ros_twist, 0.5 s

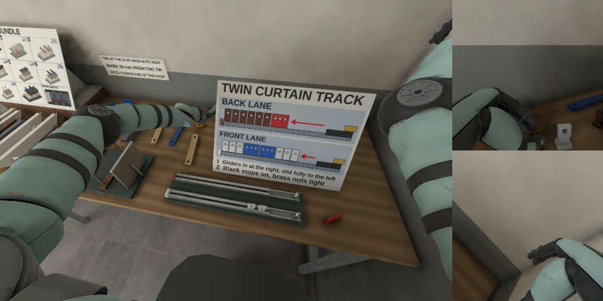R 620 -364 371, 0 0 -100, 100 0 0, 81, tips 13 -10 103, 18 89 104, 3 89 105. L 675 121 42, 7 -74 -67, -97 9 -21, 13, tips 13 -27 104, 17 -52 105, 3 -52 105. Base. Head 12 46. Camera 126 16 546, 60 14 -79, 20 -98 -2

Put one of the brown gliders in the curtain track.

right_twist: {linear: {x: 0.000, y: 0.000, z: 0.000}, angular: {x: 0.00, y: 0.00, z: 0.00}}
right_gripper: {position: 0.081}
right_thumb: {thumb_x: 0.000, thumb_y: 0.000, thumb_z: 0.000}
right_index: {index_x: 0.000, index_y: 0.000, index_z: 0.000}
right_middle: {middle_x: 0.000, middle_y: 0.000, middle_z: 0.000}
left_twist: {linear: {x: -0.002, y: -0.007, z: -0.023}, angular: {x: 0.00, y: 0.00, z: 0.00}}
left_gripper: {position: 0.012}
left_thumb: {thumb_x: 0.000, thumb_y: 0.000, thumb_z: 0.000}
left_index: {index_x: 0.000, index_y: 0.000, index_z: 0.000}
left_middle: {middle_x: 0.000, middle_y: 0.000, middle_z: 0.000}
cmd_vel: {linear: {x: 0.000, y: 0.000}, angular: {z: 0.000}}
head: {pan: 0.00, tilt: 0.00}
